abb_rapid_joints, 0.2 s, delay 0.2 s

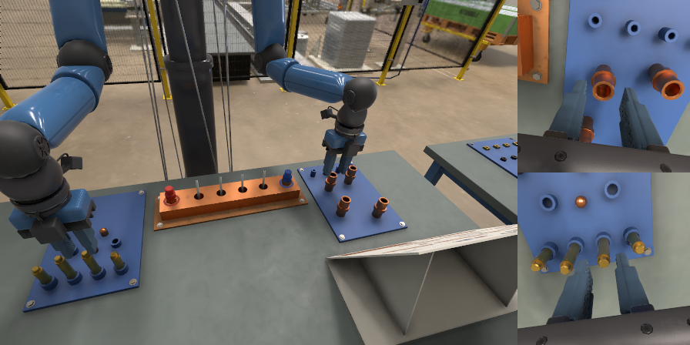R joints 4 22 74 0 -96 -4, 569 -246 104, 0 0 -100, -1 100 0, 28. L joints 22 3 95 0 -99 -22, 430 359 80, 0 0 -100, -1 100 0, 38. Torso joints 845. Base. Camera 912 -15 539, -72 22 -65, 25 97 5
T_ROB_R: MoveAbsJ [3.7,22.2,74.1,0.2,-96.4,-4.4], vmax, fine, tool0;
T_ROB_R: g_MoveTo 27.7;
T_ROB_L: MoveAbsJ [22.4,3.5,95.4,0.2,-98.8,-21.7], vmax, fine, tool0;
T_ROB_L: g_MoveTo 37.9;
Set_torso [845.0];
Set_base [0.0,0.0,0.0];

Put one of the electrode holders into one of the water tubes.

T_ROB_R: MoveAbsJ [3.7,22.1,74.2,0.2,-96.4,-4.4], vmax, fine, tool0;
T_ROB_L: MoveAbsJ [22.2,3.4,94.7,0.0,-98.0,-21.5], vmax, fine, tool0;
